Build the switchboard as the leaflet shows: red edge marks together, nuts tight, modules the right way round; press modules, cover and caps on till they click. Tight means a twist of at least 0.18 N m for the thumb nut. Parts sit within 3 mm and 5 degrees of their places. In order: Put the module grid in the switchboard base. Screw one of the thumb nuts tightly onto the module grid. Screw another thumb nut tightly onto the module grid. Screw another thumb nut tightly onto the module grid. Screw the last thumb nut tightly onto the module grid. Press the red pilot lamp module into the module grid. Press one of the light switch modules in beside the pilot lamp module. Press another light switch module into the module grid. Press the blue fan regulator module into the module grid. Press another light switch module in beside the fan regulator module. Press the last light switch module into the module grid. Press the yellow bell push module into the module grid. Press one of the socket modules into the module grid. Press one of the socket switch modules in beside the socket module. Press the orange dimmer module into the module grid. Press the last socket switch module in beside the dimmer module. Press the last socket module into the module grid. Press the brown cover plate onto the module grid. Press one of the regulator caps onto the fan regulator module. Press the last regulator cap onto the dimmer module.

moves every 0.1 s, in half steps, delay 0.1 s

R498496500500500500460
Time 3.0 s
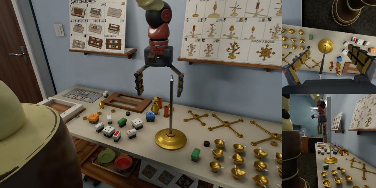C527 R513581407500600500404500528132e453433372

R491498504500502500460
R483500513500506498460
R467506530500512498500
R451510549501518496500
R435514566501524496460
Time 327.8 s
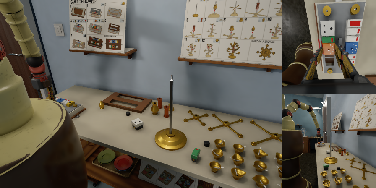C527 R355632491500600500544501590044e375476437

hold
hold
R501492496
R503486496
R503480496
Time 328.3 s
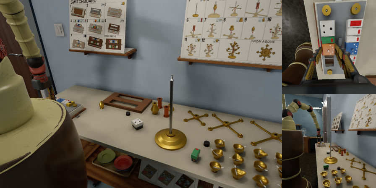C527 R355633491500600499544501590051e375476437

R503468496
R505458495
R515454489
R533458480500500500506
R558470467
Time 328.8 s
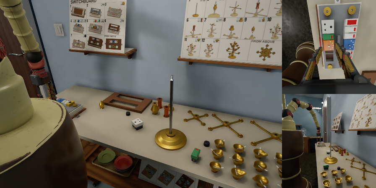C527 R359624489500600500544500590051e378467433

R579484453500502500500
R594494442
R598496441500502500500
R603496438
R605496438500502498500
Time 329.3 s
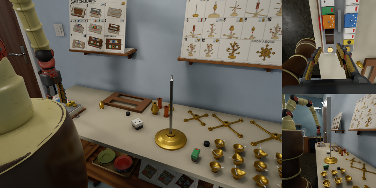C527 R379622477499600500545500589057e388461429

R605496436498504498500
R604498434
R603498436
R603500436500502498500
R602500440
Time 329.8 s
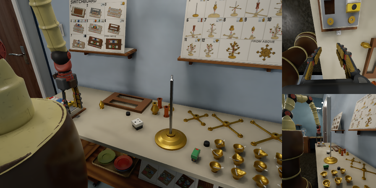C527 R409622460499600500547500588057e408455423

R602500440
R602500440498502498500
R603498438
R605498438498502498500
R606498434498502500500
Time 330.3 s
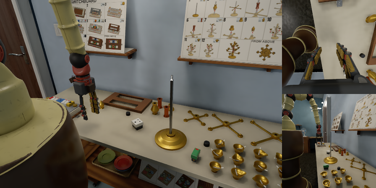C527 R432623447499600500549500587057e423453418

R605496438
R604494440500502498500
R602494440
R602496440498504498500
R602498440
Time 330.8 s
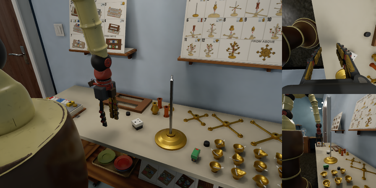C527 R462622430499600501551500586057e446452406

R605498438498502498500
R607500438498502498500
R610500441
R610500441498502498500
R608498441
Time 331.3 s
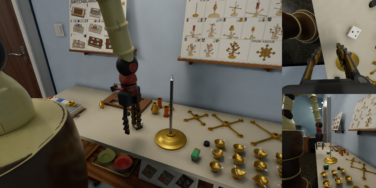C527 R486623417498600501552500585057e460454396

R609498445498502498500
R611498449
R614498454498502498500
R613498456498502498500
R613496458498502498500
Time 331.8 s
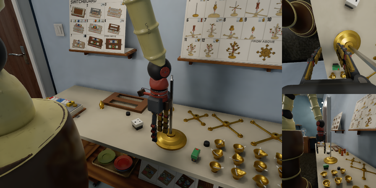C527 R518623403498600501554500584057e477460383

R613494458498502498500
R606496461
R595502465498502498500
R576508471
R555512479
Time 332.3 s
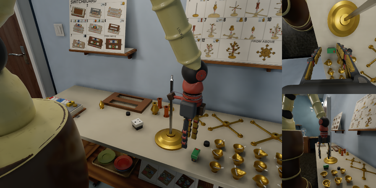C527 R542624394498600500555501583057e487466377

R531512490
R513508497
hold
hold
R498496500
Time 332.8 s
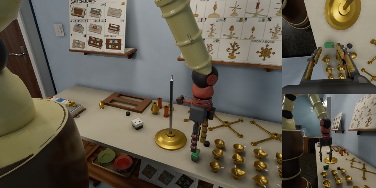C527 R548627392499600500555501584057e491471375

hold
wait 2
R496496499
R494496501
hold
hold
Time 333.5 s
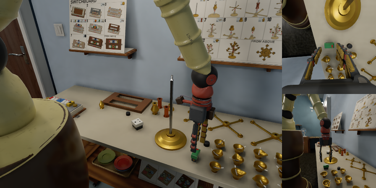C527 R548627393499600500555501584057e491471376

hold
R498504498
R500512498
R500524498
R500530498
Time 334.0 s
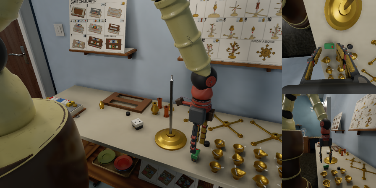C527 R548630393499600500555501584057e493473376

R498534500
R500528500
R500518500
R498508500
hold
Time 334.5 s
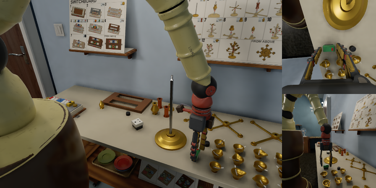C527 R549637393499600500555501584057e495479377

hold
R498496500500500498478
hold
hold
hold
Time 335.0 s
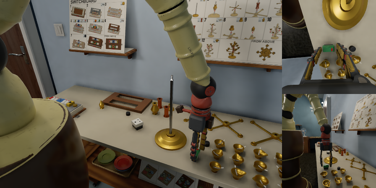C527 R549637393500600500555500583056e495478377

hold
hold
hold
hold
hold
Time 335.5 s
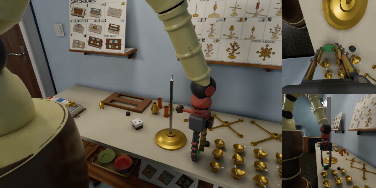C527 R549637393500600500555500584044e495478377

R498488498
R498476498
R498460500
R498452502
R498456502
R498468500
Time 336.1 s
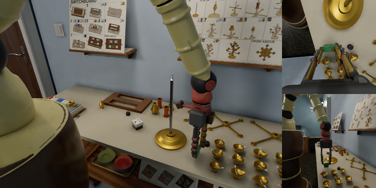C527 R549629393501600500555500584044e492472376

R498484498
hold
hold
hold
R496486499
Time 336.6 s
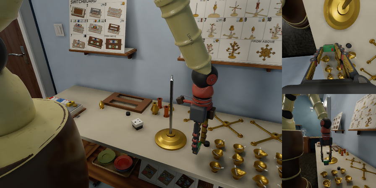C527 R549627393500600500555500583044e492471376

R496476499
R492462500
R481456504
R461454512
R437462520
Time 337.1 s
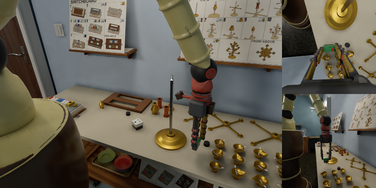C527 R547620394500600500555500583044e487463376

R410476528500498502500
R392490537
R386498540
R384500539502498502500
R386498540
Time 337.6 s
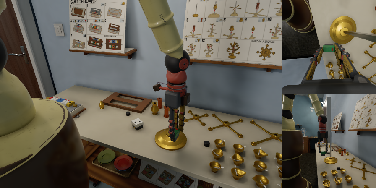C527 R525616401500600499554500584044e476456381

R388498540502498500500
R391496543500498500500
R392494547500496502500
R393492551
R394494556502498502500
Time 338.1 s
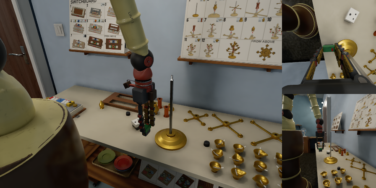C527 R497616412501600499552500585044e462450389

R394496558
R394500560502498502500
R396500560
R396498560502498502500
R398496560
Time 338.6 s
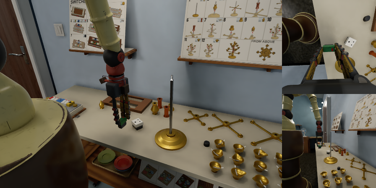C527 R469616427501600499551501586044e447448400

R398496558504498503500
R396496560502498502500
R395496562502498502500
R395498562502498502500
R396498560502498502500
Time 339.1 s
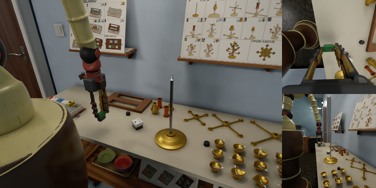C527 R440616443501600499549500587044e426448412

R398496560502498502500
R400496561502498502500
R400498561502498502500
R399498565502498502500
R397496564501498504500
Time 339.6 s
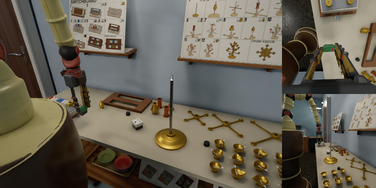C527 R413616458501600499548500588044e408450419

R397494562501498504500
R398494560502498502500
R400496559502498502500
R398498558502498502500
R398498558502498502500
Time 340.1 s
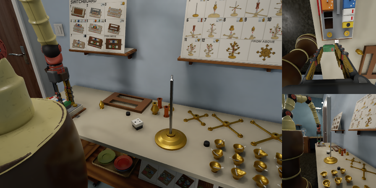C527 R389616472501600499546500589044e396454424

R405500554502498502500
R417506548502498502500
R437512536
R458516524
R477514512502498502500
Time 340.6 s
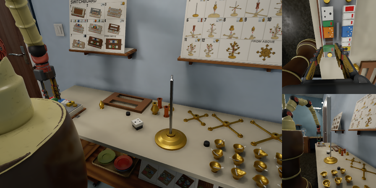C527 R366618485501600499545500589044e383461429

R491512502
hold
hold
hold
hold
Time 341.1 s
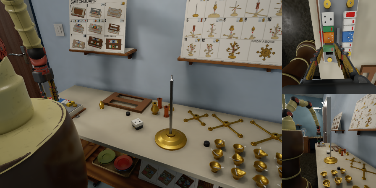C527 R363621487500600500544500590044e381464431

hold
hold
R503496496
R505496497
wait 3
R501500496
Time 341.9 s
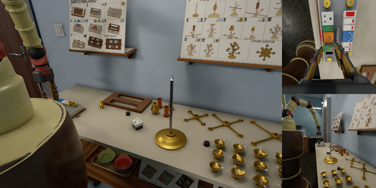C527 R364621487500600500544500590044e381464431

R501506496
R500514498
R500520500
R500526500
R500530498
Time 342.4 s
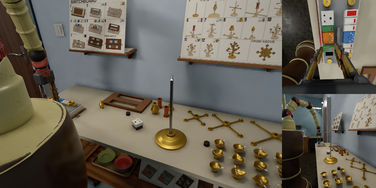C527 R363625487500600500544500590044e381466432

R502530498
R502528498
R502524498
R500520498
R500514498
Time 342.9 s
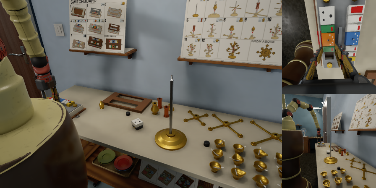C527 R363632487500600500544500590044e380472435

R500516498
hold
hold
R500510498
R500504498500500500515
R500502498500500500507
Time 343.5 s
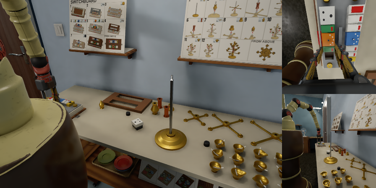C527 R363632487500600500544500590044e379473436

hold
R500502498502500500500
hold
hold
hold
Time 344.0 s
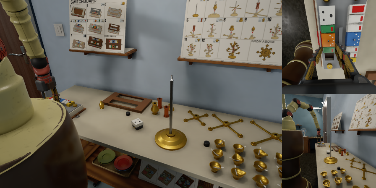C527 R363634487500600500544500590051e379473436

R502488498
R502482498
R500470498
R503460496500498500500
R514454493500490500500
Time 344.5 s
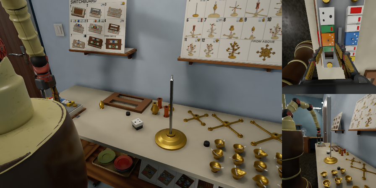C527 R363631487500600500544500590051e380471435

R533458488500480500506
R559470480500466500500
R582484470498452500500
R601494464498440500500
R612498462500434500500
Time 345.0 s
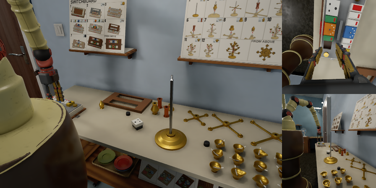C527 R374622483500600500522500597052e387463431

R618498461500432498500
R620498462500430498500
R618498461500430498500
R618498461500430498500
R616496461498430498500
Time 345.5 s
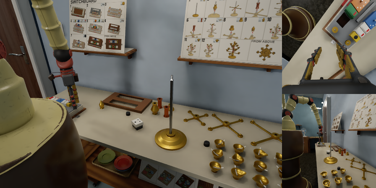C527 R404623475499600500463499593057e405459428

R616496463498430498500
R614496464500430498500
R612498462500430498500
R612498462498432498500
R614498462498432498500
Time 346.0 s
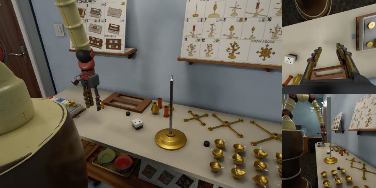C527 R433623466499600500416499554057e424457424

R616498465500430498500
R618498463500430498500
R618498461500430498500
R616500461501430496500
R612502464501434496500
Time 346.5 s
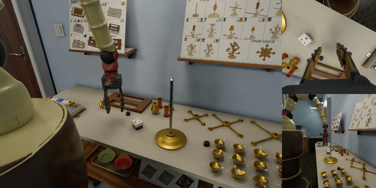C527 R463623457499600500400499495057e443458418

R601506466498438498500
R581510474498450498500
R557514481498464498500
R530510492501480496500
R511508496
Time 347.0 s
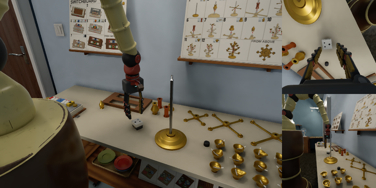C527 R488626449499600500415499447057e458463413

R500502500500498498500
hold
hold
hold
hold
hold
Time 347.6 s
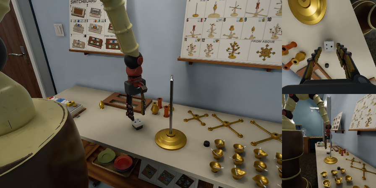C527 R488627449500600500416500446057e459464413

R496498499
R494498501
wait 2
R498496498
hold
R498500500
R498506500
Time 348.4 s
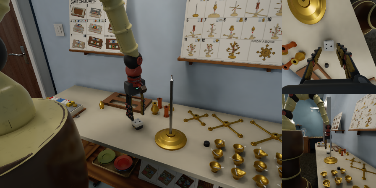C527 R488627450500600500416500446057e458464413

R498516502
R498528500
R496536499
R498534500500498498500
R498524500
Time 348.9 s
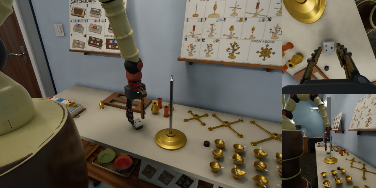C527 R488634450500600500416500446057e460469416

R496510499
R496502497
hold
R498498498500500500478
hold
hold
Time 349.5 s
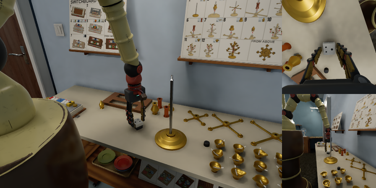C527 R488637450500600500416500445057e461472417

hold
hold
hold
hold
hold
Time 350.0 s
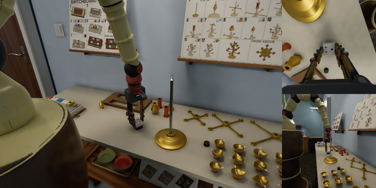C527 R488637450500600500416500445044e461472417

hold
hold
R498494500
R498486500
R496476499
R496464499
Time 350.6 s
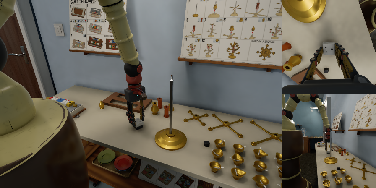C527 R488636450500600500416500445044e460470416

R496454497
R500456500
R498468498
R498484498
hold
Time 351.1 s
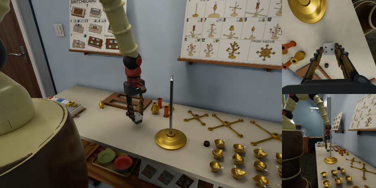C527 R488627450500600500416500445044e458464414

hold
hold
R498488500
R496476499500502500500
R492462500500506500500
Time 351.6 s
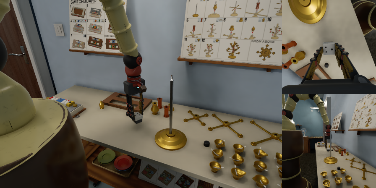C527 R488626450500600500416500445044e457462413

R483454503500510500500
R460456508500524500500
R435464517500540500500
R409480524500556500500
R394490529500566502500
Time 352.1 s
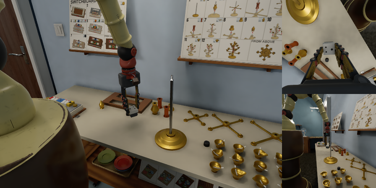C527 R478617453501600500406501465044e447454412

R385498531500570502500
R385498531500572502500
R383496531502574502500
R383494533502574502500
R381494531502574502500
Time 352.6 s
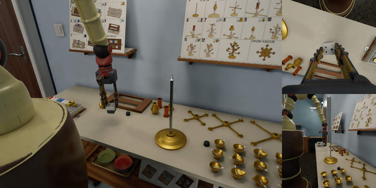C527 R452616460501600499402501521044e434453417

R383496531502574502500
R385500531502574502500
R387500532502574502500
R388500530501574504500
R390498530501572504500
